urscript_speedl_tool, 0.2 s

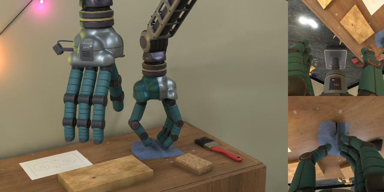R 24 631 1585, 0 100 0, 96 0 28, 32, tips 0 -32 232, 37 29 234, 0 29 235, -37 30 234. L -119 404 1174, 0 100 0, 30 0 95, 202, tips 0 120 232, 37 -117 234, 0 -117 234, -37 -117 234. Camera 677, -1 29 96, 100 3 0

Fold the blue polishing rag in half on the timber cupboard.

speedl(in_tool([-0.020, -0.001, 0.001, 0.00, 0.00, 0.00]), a=5) # right
rq_move(226) # right
set_thumb([0.000, 0.026, 0.000]) # right
set_index([0.000, -0.027, 0.001]) # right
set_middle([0.000, -0.031, 0.002]) # right
set_ring([0.000, -0.026, 0.000]) # right
speedl(in_tool([0.000, 0.000, 0.000, 0.00, 0.00, 0.00]), a=5) # left
rq_move(0) # left
set_thumb([0.000, 0.000, 0.000]) # left
set_index([0.000, 0.000, 0.000]) # left
set_middle([0.000, 0.000, 0.000]) # left
set_ring([0.000, 0.000, 0.000]) # left
